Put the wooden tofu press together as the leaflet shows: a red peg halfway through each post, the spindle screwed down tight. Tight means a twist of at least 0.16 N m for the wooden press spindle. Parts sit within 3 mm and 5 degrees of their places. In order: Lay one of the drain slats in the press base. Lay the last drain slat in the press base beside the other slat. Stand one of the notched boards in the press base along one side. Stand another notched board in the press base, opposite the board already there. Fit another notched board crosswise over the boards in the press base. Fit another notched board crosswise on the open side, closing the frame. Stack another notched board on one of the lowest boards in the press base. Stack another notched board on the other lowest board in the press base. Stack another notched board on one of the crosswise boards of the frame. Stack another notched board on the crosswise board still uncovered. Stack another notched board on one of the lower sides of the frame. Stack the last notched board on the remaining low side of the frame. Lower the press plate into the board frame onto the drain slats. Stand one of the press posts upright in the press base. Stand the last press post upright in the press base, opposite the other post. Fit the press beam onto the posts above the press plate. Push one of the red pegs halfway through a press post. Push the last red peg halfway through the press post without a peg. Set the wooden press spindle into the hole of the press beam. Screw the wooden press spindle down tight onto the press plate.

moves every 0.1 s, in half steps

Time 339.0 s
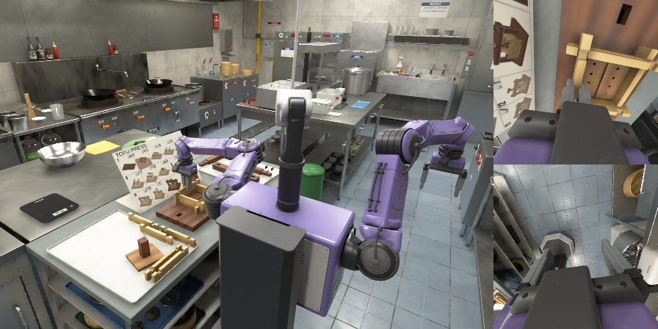C525 R669633485500600500585500447094e599573438 L432683572500600500585500448011e505618532

L503502499501500498513
hold
L500498500
hold
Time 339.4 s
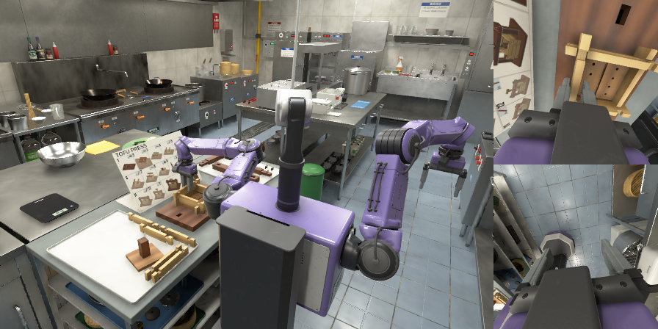C525 R669633485500600500585500447094e599573438 L432683572501600501585500448024e505618532

hold
hold
L500496500
L500492500
L500482500
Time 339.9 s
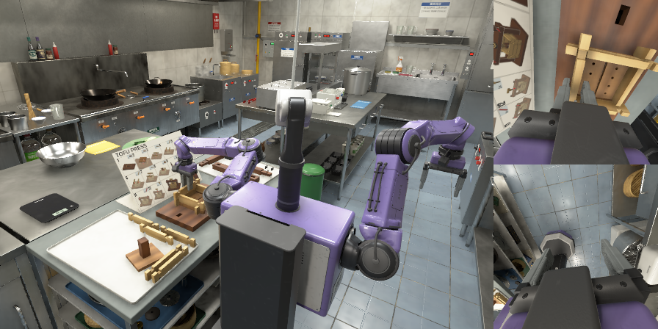C525 R669633485500600500585500447094e599573438 L432682572501600501585500448024e505617532

L500474500
L497466497502496501500
L493464491500492500505
L486468483500484500500
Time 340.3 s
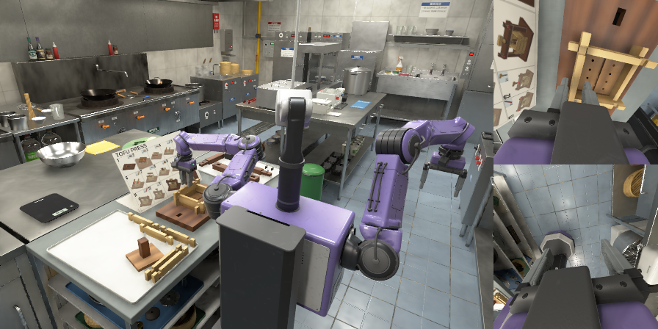C525 R669633485500600500585500447094e599573438 L431676571501600501587500450029e505614531

L479474473500476500497e494490499
L471484466500468500500
L467490460500462500500
L462496456500458500500
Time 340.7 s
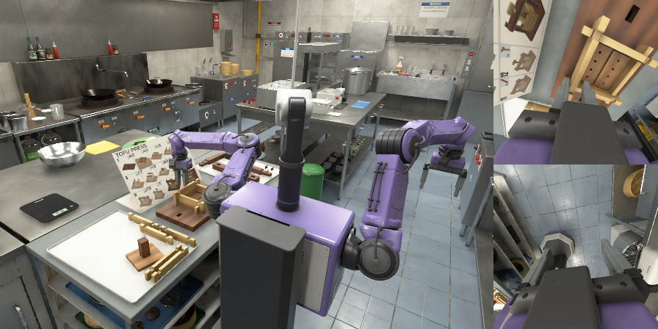C525 R669633485500600500585500447094e599573438 L426674565500600501595500468026e503612531

L459498454500456500500
L458500451498454499500e478498506
L460500452498456499500e477502508
L460502450500456500500
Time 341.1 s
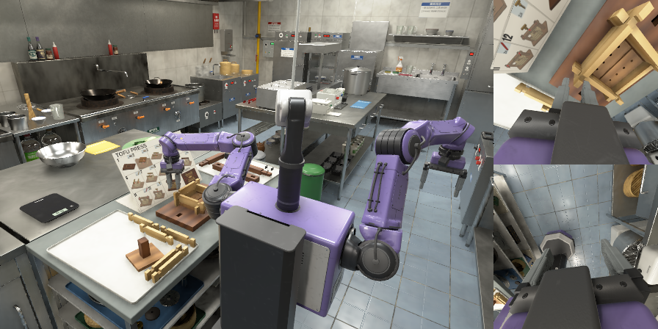C525 R669633485500600500585500447094e599573438 L419674557501600501600500495026e499611532

L461502453500456500500
L460502450500454500500
L460504452499456502500e473500506
L460508452499456502500e473504508
